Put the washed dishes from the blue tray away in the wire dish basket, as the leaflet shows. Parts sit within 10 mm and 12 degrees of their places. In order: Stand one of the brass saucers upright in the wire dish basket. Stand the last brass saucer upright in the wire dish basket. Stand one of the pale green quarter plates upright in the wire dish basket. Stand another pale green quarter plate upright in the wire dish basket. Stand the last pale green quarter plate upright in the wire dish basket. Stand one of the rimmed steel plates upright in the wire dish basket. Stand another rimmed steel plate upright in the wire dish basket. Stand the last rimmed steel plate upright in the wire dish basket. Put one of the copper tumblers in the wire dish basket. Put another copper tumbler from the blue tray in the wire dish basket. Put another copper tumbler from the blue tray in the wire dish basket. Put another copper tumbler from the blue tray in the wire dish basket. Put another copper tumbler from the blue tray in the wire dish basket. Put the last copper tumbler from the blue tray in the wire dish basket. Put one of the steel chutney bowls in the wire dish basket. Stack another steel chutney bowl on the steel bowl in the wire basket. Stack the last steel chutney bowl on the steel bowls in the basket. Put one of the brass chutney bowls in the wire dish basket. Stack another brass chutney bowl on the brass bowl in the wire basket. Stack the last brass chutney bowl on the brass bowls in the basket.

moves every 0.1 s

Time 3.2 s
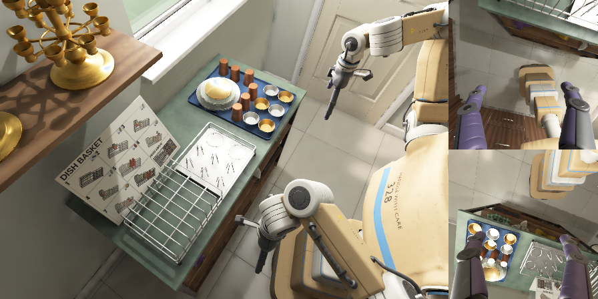C558 R590666408500600500473500404126t500426646i500574647e645598416 L526685294500600500527500596126t500575646i500426647e562614253

R501499499 L501499498
R501497498 L501498498
R501493498e497495499 L502494499e500496502
R501488499e498489500 L502488499e500490502
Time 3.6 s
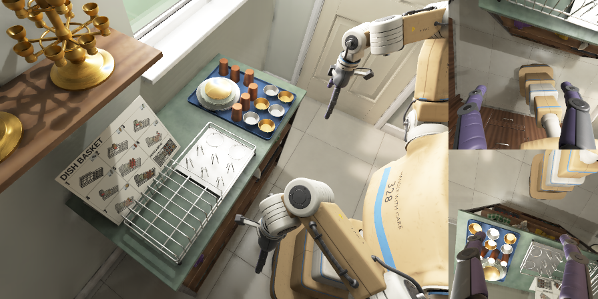C558 R590664408500600500473500404126t500426646i500574647e645598415 L526683294500600500527500596126t500575646i500426647e562613253

R501484499e497485500 L501483499e500485502
R502480498e497482499 L501480498e500483503
R501475498e497478497 L501476498e502479504
R501471498e497476495 L502472499e503477505
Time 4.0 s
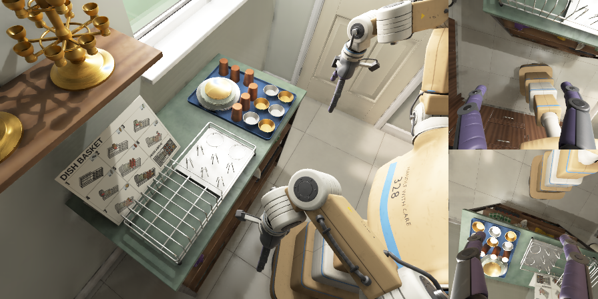C558 R590655408500600500473500404126t500426646i500574647e645590415 L526673294500600500527500596126t500575646i500426647e563605253

R501473499e497477497 L502474499e502478504
R501477499e497479499 L501478498e501480503
R501477499e497479499 L501478498e500480503
R501478498e497479499 L501478499e500481503
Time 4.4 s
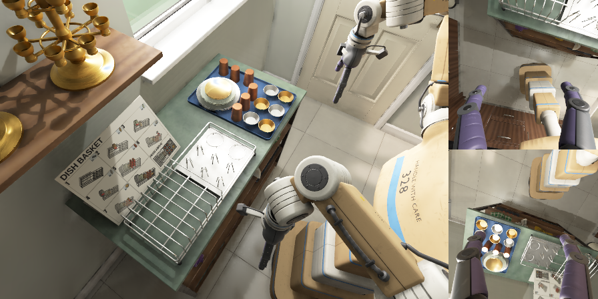C558 R590645409500600500473500404126t500426646i500574647e645580414 L526663294500600500527500596126t500575646i500426647e563595254

R501477498e497479499 L501478499e500480503
R501478498e497479499 L502478498e501480503
R501478499e497479500 L502478498e500480502
R501479499e497480500 L502479498e500481502
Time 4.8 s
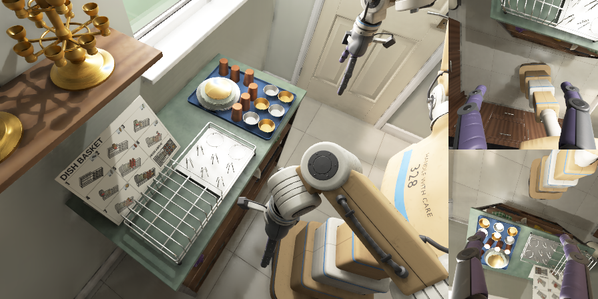C558 R590636409500600500473500404126t500426646i500574647e645570415 L526654294500600500527500596126t500575646i500426647e564585254

R501477498e497479499 L501478498e500480503
R501477498e497479499 L501477499e500480503
R501477498e497479499 L502478499e500480503
R501478499e497480500 L502479498e500480502
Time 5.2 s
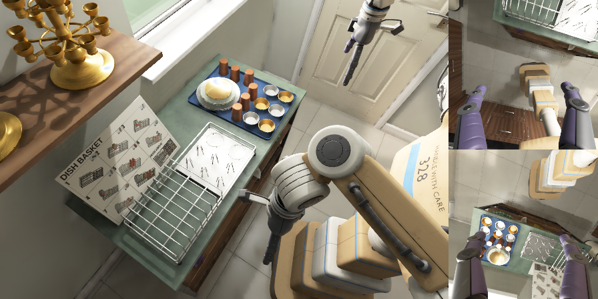C558 R590626408500600500473500404126t500426646i500574647e645561415 L526645294500600500527500596126t500575646i500426647e564576254

R501478499e497479499 L501479498e500480502
R501478498e497479499 L501478498e500480502
R501478498e497479499 L502478498e499480502
R501478498e497479500 L502478498e500480502
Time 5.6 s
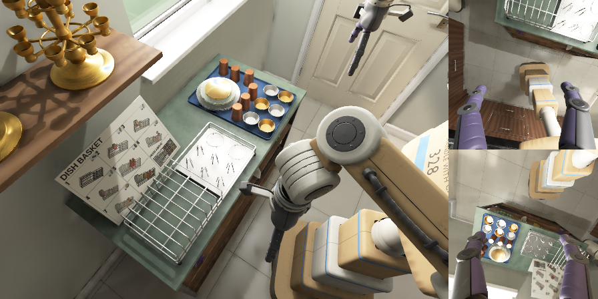C558 R590617409500600500473500404126t500426646i500574647e645552415 L526636294500600500527500596126t500575646i500426647e564567254

R502478498e497479500 L501479498e500480502
R502480498e497480501 L501481498e499481502
R501484499e497482503 L502485499e497484500
R501490499e496489502 L502490499e497490500
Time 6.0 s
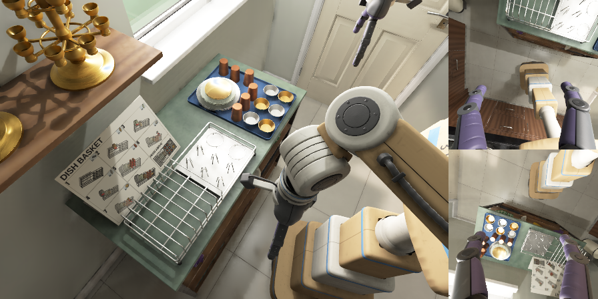C558 R590610409500600500473500404126t500426646i500574647e645543416 L526628294500600500527500596126t500575646i500426647e563558254

hold
hold
hold
hold
hold
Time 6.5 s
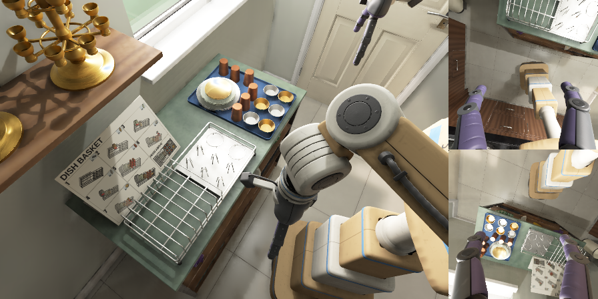C558 R590610409500600500473500404126t500426646i500574647e645542416 L526628294500600500527500596126t500575646i500426647e563557253

B500499502
R501498498 B502496509
B504491519
B506486530
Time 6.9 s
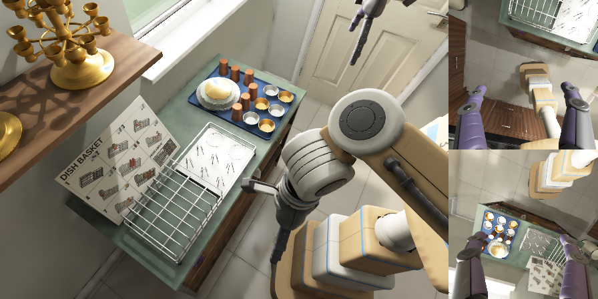C558 R585609409500600500477500403126t500426646i500574647e641542418 L526628291500600500523500597126t500575646i500426647e565557253

B508481540
B510477550
B512474557
B514470564
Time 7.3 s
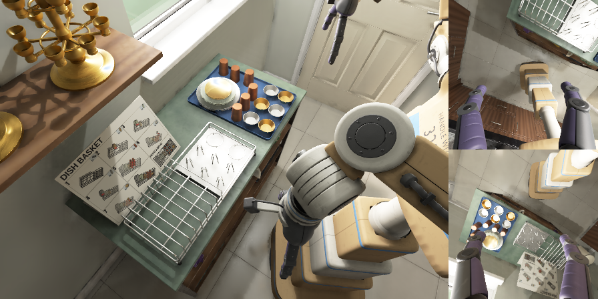C558 R568610410500600500492500400126t500426646i500574647e623542427 L528628285500600500507500600126t500575646i500426647e571557253

B515467571
B516465577
B517464579
B518463580
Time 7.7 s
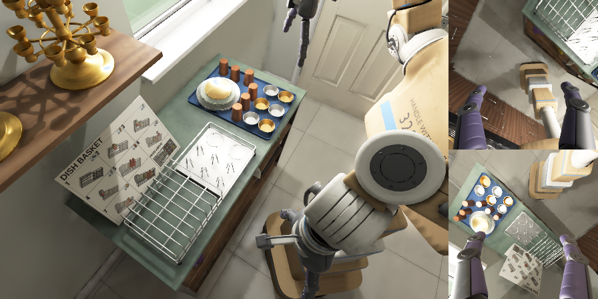C558 R542610407500600500516500401126t500426646i500574647e593542435 L532628276500600500484500599126t500575646i500426647e581557254

B517463578
B517464577
B516466573
B515468569
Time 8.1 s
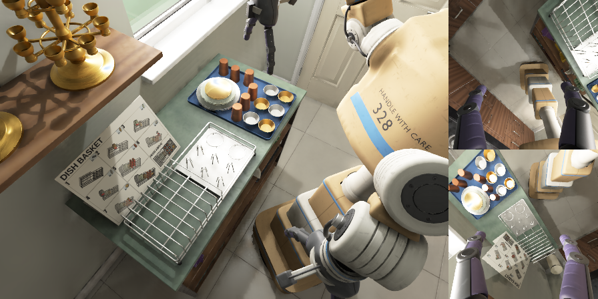C558 R518610397500600500538500407126t500426646i500574647e561542437 L538628267500600500462500593126t500575646i500426647e591557258

B513471563
B511475554
B510478547
B508484535
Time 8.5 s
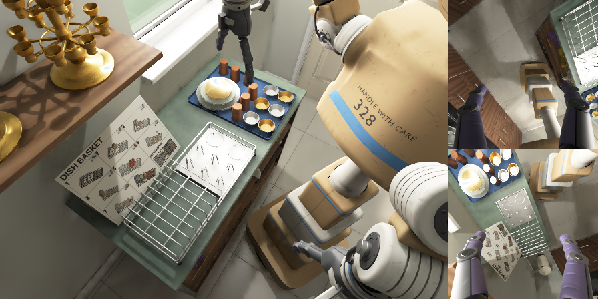C558 R503610388500600500552500414126t500426646i500574647e538542433 L543628263500600500448500586126t500575646i500426647e598557261

B505488525
B503493515
hold
hold
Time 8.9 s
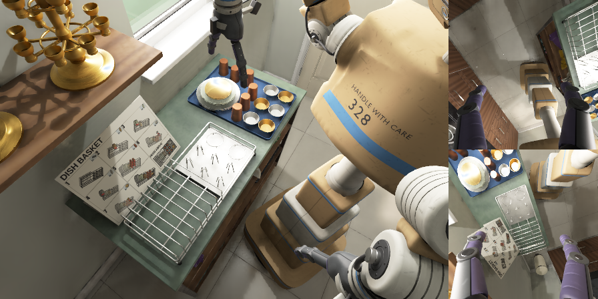C558 R500610385500600500555500416126t500426646i500574647e531542431 L545628261500600500445500584126t500575646i500426647e600557263

hold
hold
hold
hold
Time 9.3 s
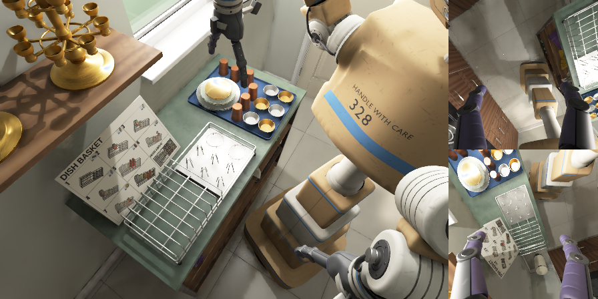C558 R500610385500600500555500416126t500426646i500574647e531542431 L544628261500600500445500584126t500575646i500426647e599557263

R499499502500501501500
R494500508500502502500
R487502515500503504500
R481505521500504505500e501503511
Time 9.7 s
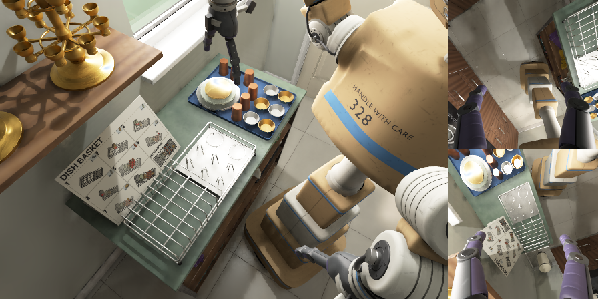C558 R495611390496600500552502414126t500426646i500574647e531543434 L545628261500600500445500584126t500575646i500426647e600557263

R476508529500506506500e503503514
R472510536500507507500e503506518
R470514544500508508500e503509522
R469518552501509509500e503511525
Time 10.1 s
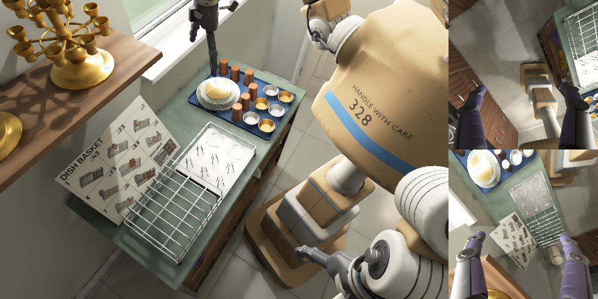C558 R482617407487599500542505409126t500426646i500574647e532546442 L544628261500600500445500584126t500575646i500426647e600557263

R472523558502509509500e503514527
R476529562503509508500e503516527
R481536565503509507500e503519528
R487543566504509506500e502523528
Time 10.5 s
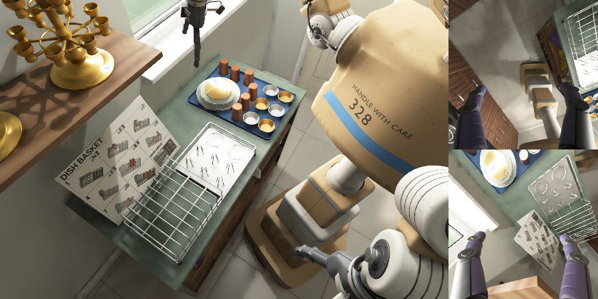C558 R471631434478597505529511405126t500426646i500574647e534553455 L544628262500600500445500584126t500575646i500426647e600557263

R495548563505508505500e501526526
R503554560506507503500e501528525
R510557553506506502500e500530523
R516560546507505501500
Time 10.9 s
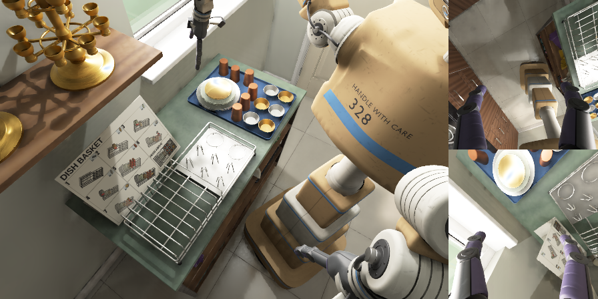C558 R472656459476596514519518404126t500426646i500574647e536565467 L544628262500600500445500584126t500575646i500426647e600557263

R521561539507503500500
R525559532507501499500e498533515
R527555525507500498500e497534513
R528550518507499497500e496531509
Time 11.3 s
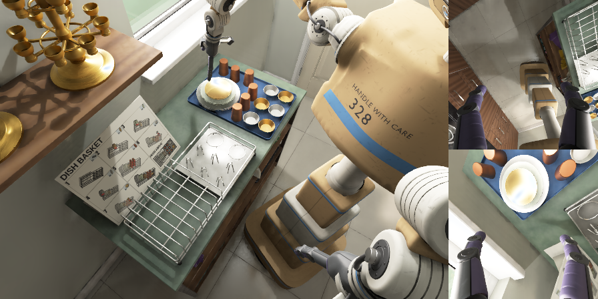C558 R482681473480595523519527405126t500426646i500574647e535578474 L545628262500600500445500584126t500575646i500426647e600557263

R528545513506498497500e495529506
R525538509506497498500e495526504
R523532506505496498500e496522503
R520525504504497498500e497519502
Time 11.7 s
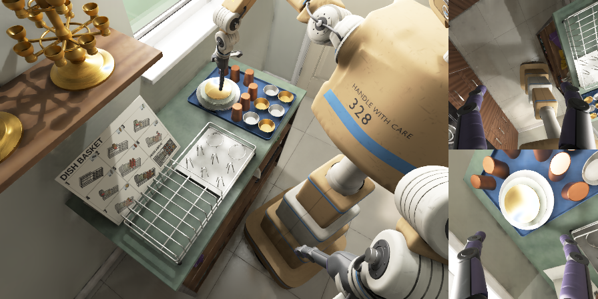C558 R492698476482594529524533409126t500426646i500574647e534589476 L544628261500600500445500584126t500575646i500426647e600557263

R516518502503498498500
R512513501503498499500
R508507501
R505502500
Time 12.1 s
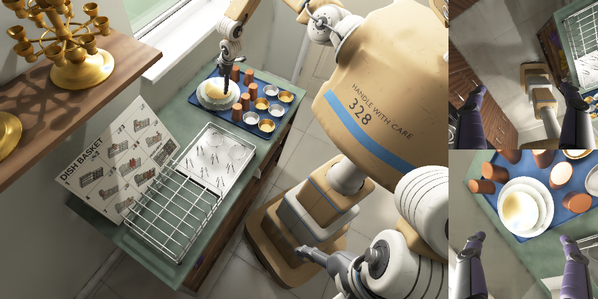C558 R496703477483593532527536410126t500426646i500574647e533593476 L544628261500600500445500584126t500575646i500426647e600557263

hold
hold
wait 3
R502497499
hold
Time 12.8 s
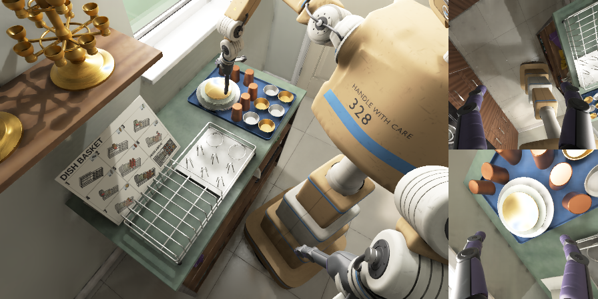C558 R496703477483593532527536410126t500426646i500574647e533592476 L544628262500600500445500584126t500575646i500426647e599557263

R502497500
hold
hold
R502506499500499500500t500502500i500498500
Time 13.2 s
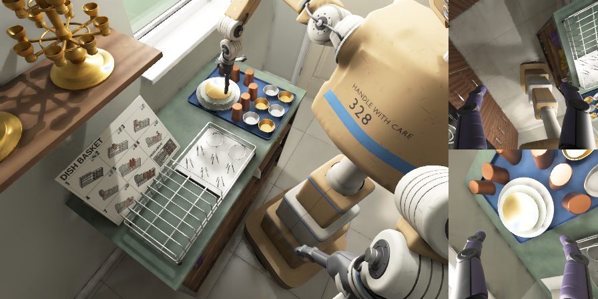C558 R496703477483593532527536410126t500426646i500574647e533592476 L545628261500600500445500584126t500575646i500426647e599557263

R502514499t500512500i500488500
R501521500
R501525500t500510500i500489500
R502525499t500507499i500490499
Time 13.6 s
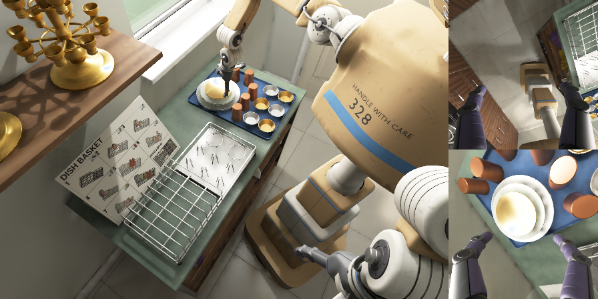C558 R496713477483593532527535411105t500439646i500560647e530599475 L544628262500600500445500584126t500575646i500426647e599557263

R502522499t500506500i500489500
R502516499t500506500i500489500
R502510499t500506500i500488500
Rt500507500i500488500
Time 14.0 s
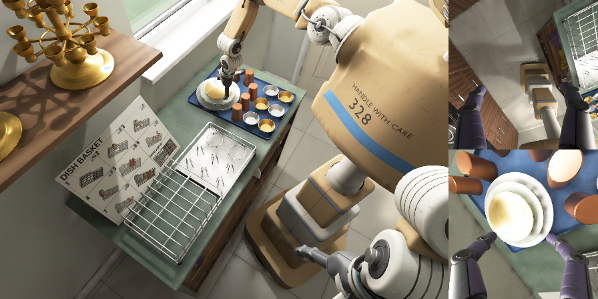C558 R496720477483593532527536411083t500447646i500546647e528605473 L544628261500600500445500584126t500575646i500426647e600557263

R502500500t500508500i500488500
Rt500508500i500488500
Rt500508500i500488500
R501498499t500508500i500488500
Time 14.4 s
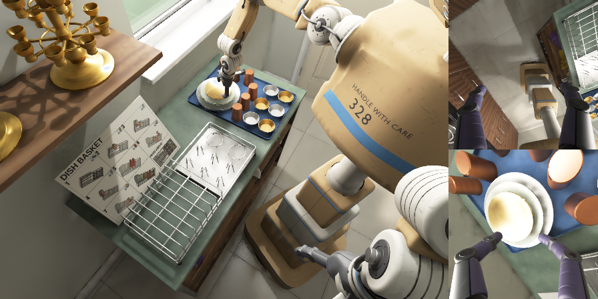C558 R496720477483593532527536411059t500457646i500533647e528605473 L545628261500600500445500584126t500575646i500426647e600557263

Rt500508500i500488500
Rt500511500i500488500
Rt500512500i500494500
Rt500512500i500494500
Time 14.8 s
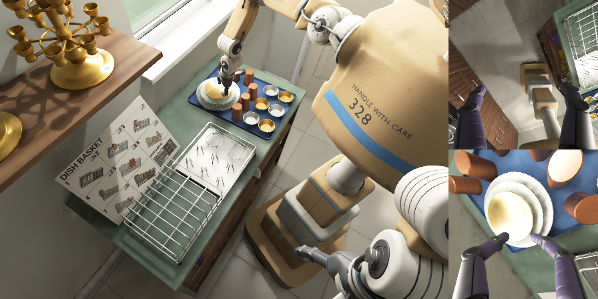C558 R496720477483593532527536411035t500470646i500521647e528605473 L544628261500600500445500584126t500575646i500426647e600557263

Rt500512500
Rt500503499i500494498
Rt500510496i500482493
R502501500t500502499i500497499
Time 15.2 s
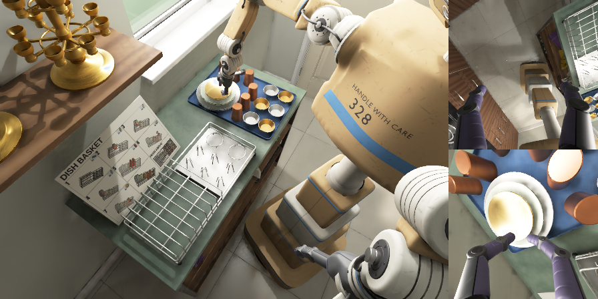C558 R496720477483593532527536411013t500480644i500510643e528605473 L545628261500600500445500584126t500575646i500426647e600557263

R502510501t500511497i500489496
R501518503t500496502i500509503
R501522503t500498502i500508503
R502521502t500497502
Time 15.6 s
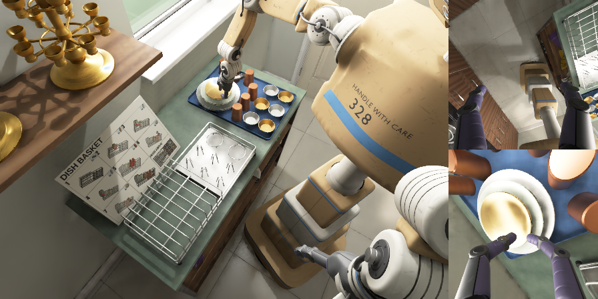C558 R496729478483593532527535411018t500480646i500515646e527611471 L544628262500600500445500584126t500575646i500426647e599557263

R502518501t500501501
R501514500
R501511500i500501500
R502509500t500501500i500499500
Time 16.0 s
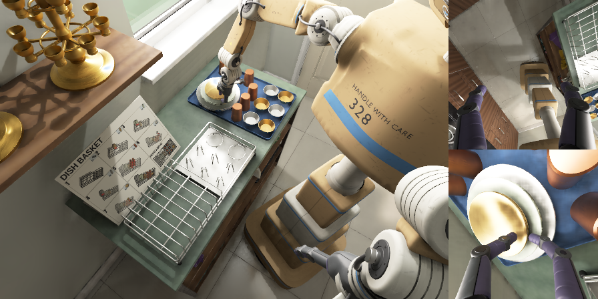C558 R496736478483593532527536411019t500481646i500517647e526618469 L545628261500600500445500584126t500575646i500426647e600557263

R502506500t500507497i500489496
R502505498t500515494i500478491
Rt500521490i500473485
Rt500513494i500482491
Rt500507498i500490496
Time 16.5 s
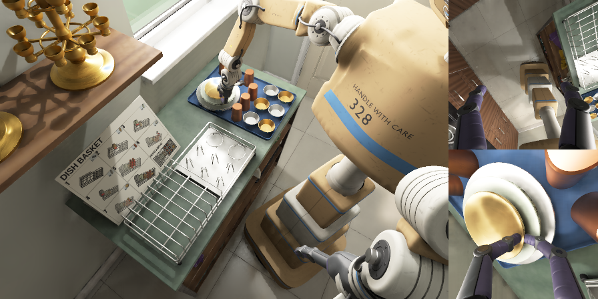C558 R496738478483593532527536411001t500489643i500507643e526620469 L545628261500600500445500584126t500575646i500426647e599557263

Rt500509497i500487494
Rt500516493i500477487
Rt500517492i500476486
Rt500518491i500474485
Rt500518491i500473484
Rt500519490i500472483
Rt500520489i500471482
R502498500
R502492500t500522488i500470480
R501484500i500468478
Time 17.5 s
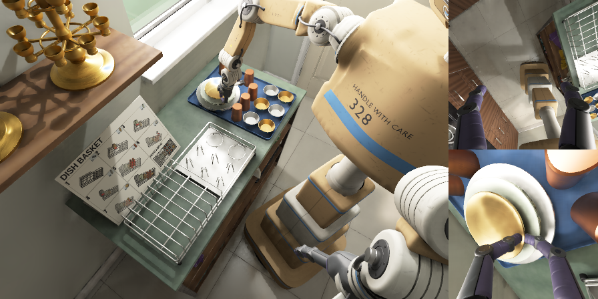C558 R496736478483593532527536411000t500491643i500507644e526619469 L544628262500600500445500584126t500575646i500426647e599557263

R501477500498500499500
R501472500496500499500t500522487i500466476
R501467501493501498500
R500464503490501497500
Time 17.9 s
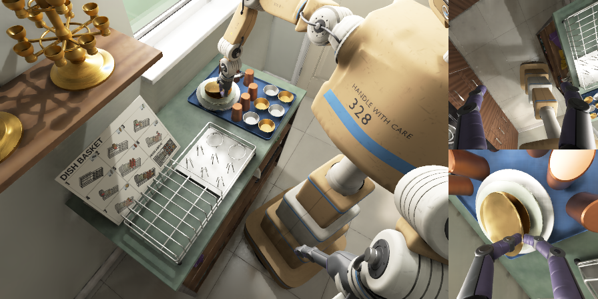C558 R496725478484595527527531409000t500491643i500504643e528608473 L544628261500600500445500584126t500575646i500426647e600557263

R500469507486500495500t500524486i500469478
R499474509483500495500
R498479510483500495500
R498482511483500495500i500470480
